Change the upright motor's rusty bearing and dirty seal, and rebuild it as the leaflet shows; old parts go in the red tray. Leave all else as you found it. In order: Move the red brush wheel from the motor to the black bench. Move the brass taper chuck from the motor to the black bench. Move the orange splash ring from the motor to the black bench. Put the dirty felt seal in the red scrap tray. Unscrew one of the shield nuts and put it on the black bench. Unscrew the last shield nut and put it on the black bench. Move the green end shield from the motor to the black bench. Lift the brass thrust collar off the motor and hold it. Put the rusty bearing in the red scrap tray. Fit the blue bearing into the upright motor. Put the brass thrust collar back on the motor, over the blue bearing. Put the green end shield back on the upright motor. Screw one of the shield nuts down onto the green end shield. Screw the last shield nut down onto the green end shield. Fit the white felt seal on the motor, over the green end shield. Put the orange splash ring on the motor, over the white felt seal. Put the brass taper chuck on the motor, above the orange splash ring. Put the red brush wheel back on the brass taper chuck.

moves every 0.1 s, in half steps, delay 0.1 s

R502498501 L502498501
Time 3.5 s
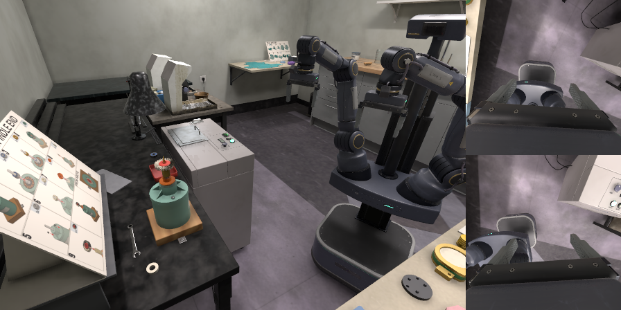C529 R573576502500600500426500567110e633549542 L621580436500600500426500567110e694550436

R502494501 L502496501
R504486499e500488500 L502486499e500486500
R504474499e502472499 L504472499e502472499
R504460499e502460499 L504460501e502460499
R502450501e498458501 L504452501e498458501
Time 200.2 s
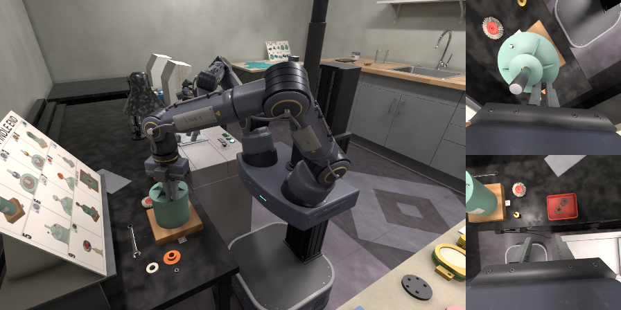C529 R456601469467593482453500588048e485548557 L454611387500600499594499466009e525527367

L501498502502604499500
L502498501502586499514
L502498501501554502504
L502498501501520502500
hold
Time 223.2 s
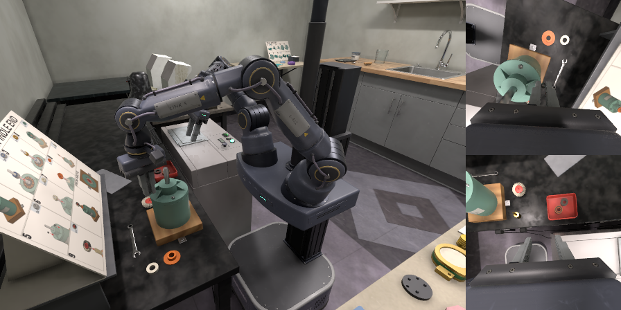C529 R456601469467593482453500588048e485548556 L438603386500600500426500433009e514526398

L516488587501466502500
L529500573500472500500
L530508550500482500500
L522512527
L513510511
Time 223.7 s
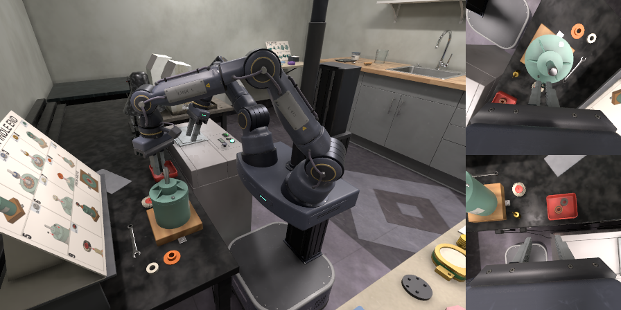C529 R456601469467593482453500588048e485548556 L441601406500600499446499416009e518523409

L507502502
hold
hold
L504510499
L504522499
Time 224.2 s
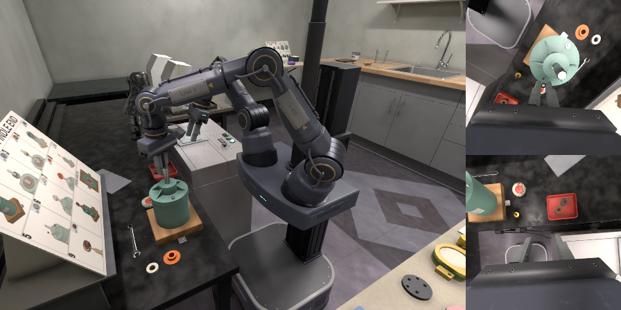C529 R456601469467593482453500588048e485548556 L443602407500600500447500415009e518522410

L504528499
L502526499
L502522499
L502514499
L502510499
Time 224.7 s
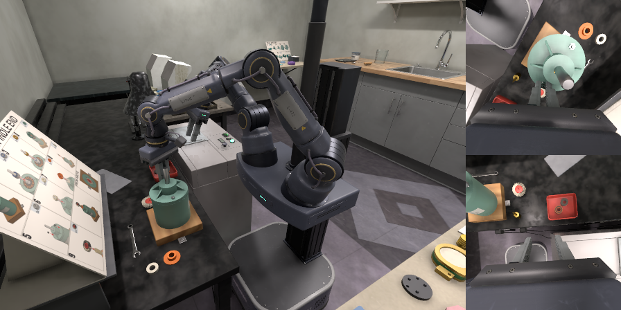C529 R456601469467593482453500588048e485548556 L443609407500600500447500416009e517523410

L502510499
hold
hold
L504502499500536500500
L504502499500572500500
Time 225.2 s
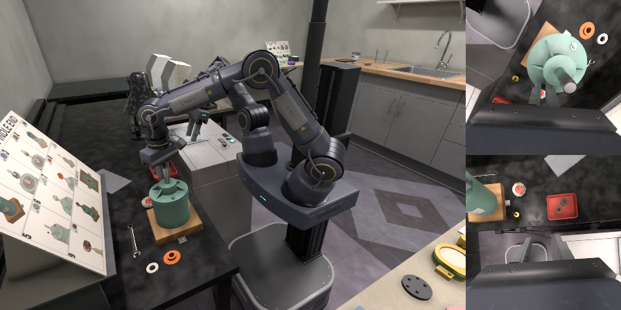C529 R456601469467593482453500588048e485548556 L443610408500600500445500417009e516524410

L504502499502598499500
L502502499502608499500
L502502499500616500500
L502502499500616500500
L502502499500616500500
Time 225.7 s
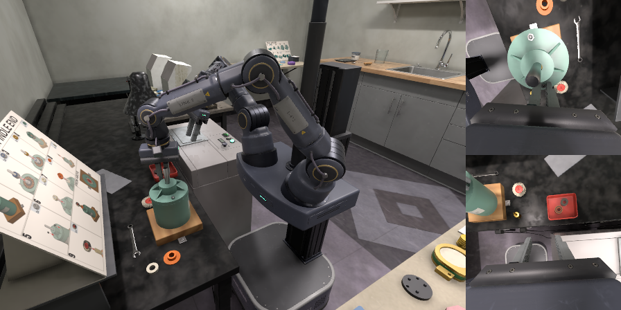C529 R456601469467593482453500588048e485548556 L443610408500600500400500494009e516523403

L501502498500616500500
L501502498500616500500
L501502498500614500500
L502502499500614500500
L502502499500614500500
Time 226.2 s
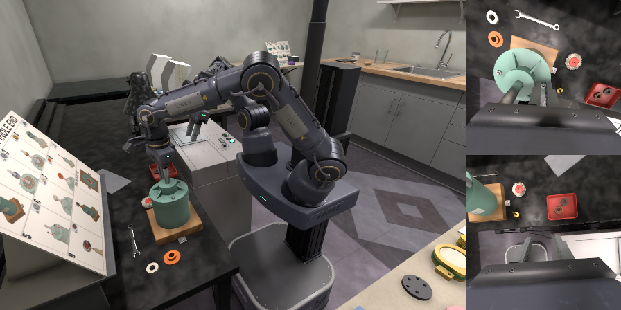C529 R456601469467593482453500588048e485548556 L443610407500600500445500583009e516525394

L502502499500616500500
L502502499500616500500
L502502499500614500500
L502502499500618500500
L502502499500616500500
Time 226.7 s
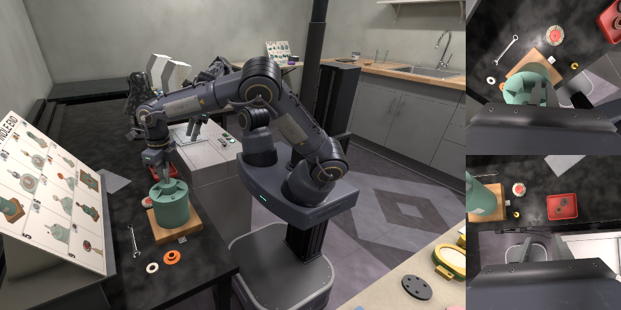C529 R456601469467593482453500588048e485548556 L443610407500600500544500590009e515527386

L502502499502616499500
L502502499502614499500
L502502499500618500500
L502502499500616500500
L502500499500614500500
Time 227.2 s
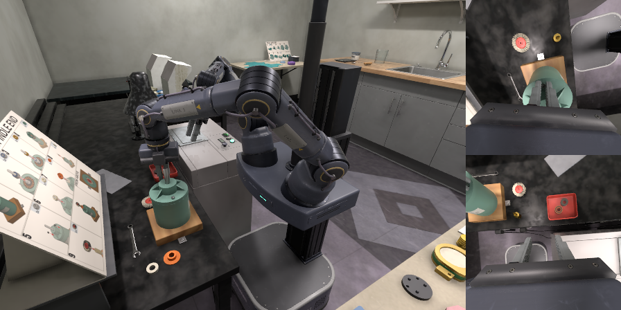C529 R456601469467593482453500588048e485548557 L443611407500600500600500506009e513531379

L502500499500614500500
L502500499502614499500e492524471
L502500499502604499500
L502500499500590500500
L502498499501552502500
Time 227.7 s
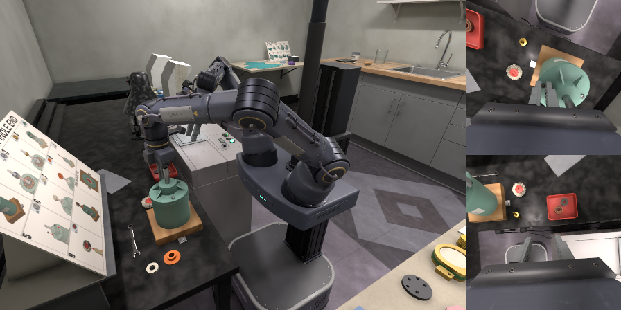C529 R456601469467593482453500588048e485548557 L443611407500600500554499416009e511536372

L502496499501520502500
hold
L502496499500500500500
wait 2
L502496499500500500514
L502496499500500500504
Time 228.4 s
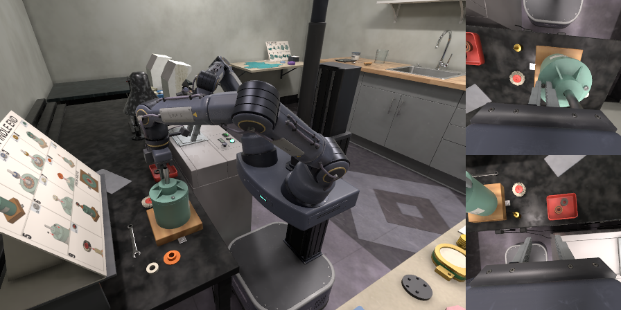C529 R456601469467593482453500588048e485548557 L443611407500600500546500411009e511537372

hold
hold
L505498495500480500500
L505498495500446500500
L504498499500416500500
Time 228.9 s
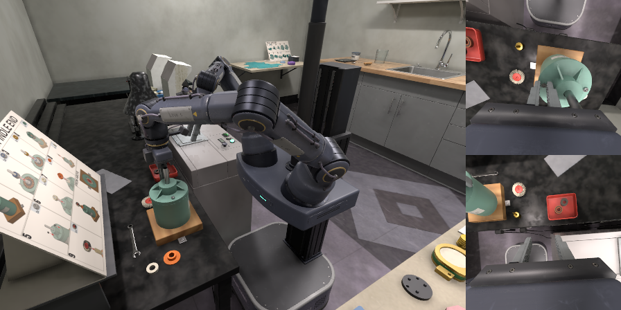C529 R456601469467593482453500588048e485548557 L443610407500600500556500417013e511537372

L502500501500398500500
L502500501500390500500
L506500500500386500500
L507500504500382500500
L502498499501384502500
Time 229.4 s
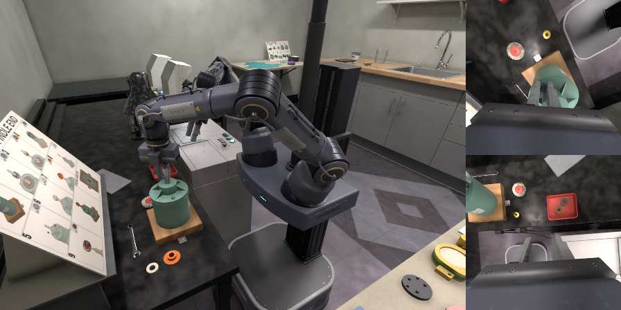C529 R456601469467593482453500588048e485548556 L443610407500600500600500497013e513532378

L502500499501384502500
L502498499500386500500
L504498499500386500500e501490518
L502498499500386500500
L501500498500386500500
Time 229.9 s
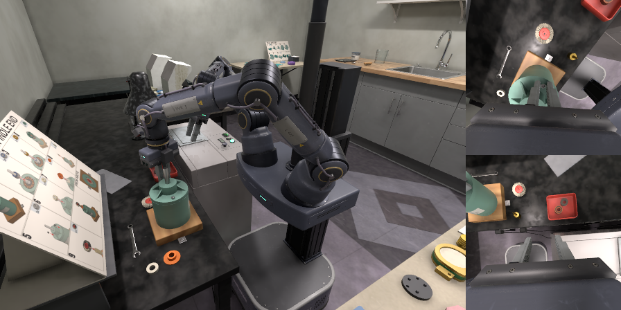C529 R456601469467593482453500588048e485548556 L443610407500600500553500585013e514528384

L502500499500386500500
L504498499501388502500
L504498499501386502500
L506498498500386500500
L502498499500388500500
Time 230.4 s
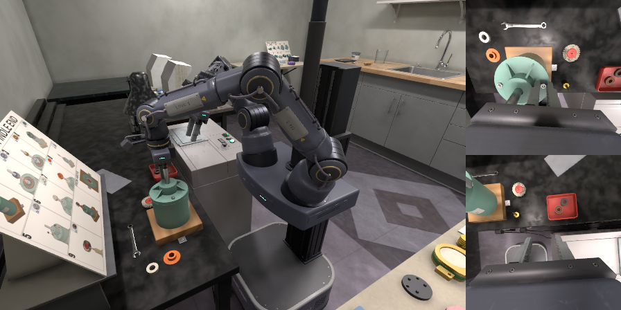C529 R456601469467593482453500588048e485548556 L443610407500600500452500588013e515525391

L502500499500388500500
L502500499500386500500
L504500501500388500500
L508500506502386501500
L504498501501384502500
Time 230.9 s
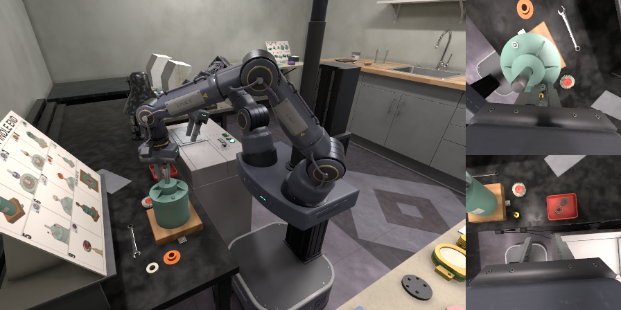C529 R456601469467593482453500588048e485548556 L443611407501600500400501505013e516524400

L501500498500384500500
L502500499500394500500
L502498499500404500500
L502498499500428500500
L502498499498466501500
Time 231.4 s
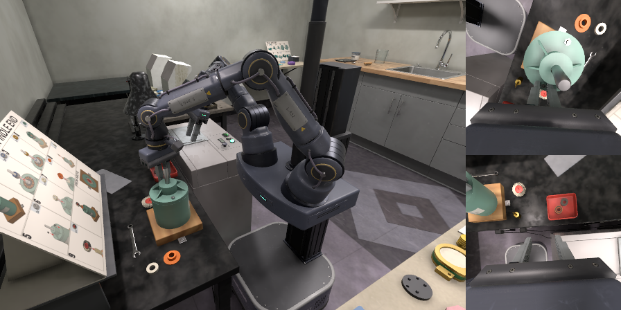C529 R456601469467593482453500588048e485548556 L443611408501600500439501420013e516523408

hold
hold
L503500497501500502487
hold
hold
